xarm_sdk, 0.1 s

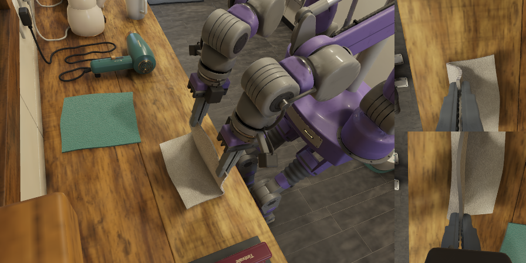R 451 47 920, 14 0 -99, 99 1 14, 3. L 446 197 919, 14 1 -99, 99 1 14, 3. Camera 665 445 1430, -31 -55 -77, -93 36 11
right.set_servo_cartesian([451.2, 46.8, 920.4, 172.0, -0.1, 90.6])
right.set_gripper_position(31)
left.set_servo_cartesian([446.0, 196.5, 918.7, 171.9, -0.2, 90.4])
left.set_gripper_position(31)

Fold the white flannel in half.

right.set_servo_cartesian([480.3, 46.4, 906.1, 183.4, 0.0, 90.6])
right.set_gripper_position(1)
left.set_servo_cartesian([474.5, 196.0, 904.6, 183.0, -0.2, 90.4])
left.set_gripper_position(2)
